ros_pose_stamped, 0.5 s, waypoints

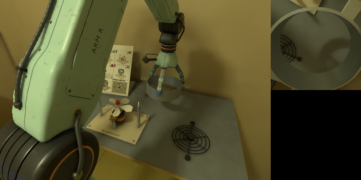R 489 -72 187, 0 1 -100, 100 -1 0, 142, tips 0 -85 144, 73 42 145, -72 41 145. Base. Camera -113 -190 526, 78 34 -53, 39 -92 0
pose: {position: {x: 0.4889, y: -0.0715, z: 0.1868}, orientation: {x: -0.709, y: -0.705, z: -0.002, w: 0.002}}
gripper: {position: 0.1421}
thumb: {thumb_x: 0.0000, thumb_y: -0.0851, thumb_z: 0.1440}
index: {index_x: 0.0734, index_y: 0.0417, index_z: 0.1448}
middle: {middle_x: -0.0725, middle_y: 0.0412, middle_z: 0.1452}
base: {forward: 0.0000, left: 0.0000, turn_left: 0.000}

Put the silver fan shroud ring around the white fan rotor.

pose: {position: {x: 0.3931, y: 0.0594, z: 0.2212}, orientation: {x: -0.709, y: -0.705, z: -0.001, w: 0.007}}
gripper: {position: 0.1376}
thumb: {thumb_x: 0.0005, thumb_y: -0.0728, thumb_z: 0.1480}
index: {index_x: 0.0563, index_y: 0.0315, index_z: 0.1507}
middle: {middle_x: -0.0583, middle_y: 0.0336, middle_z: 0.1503}
base: {forward: 0.0001, left: 0.0000, turn_left: 0.000}
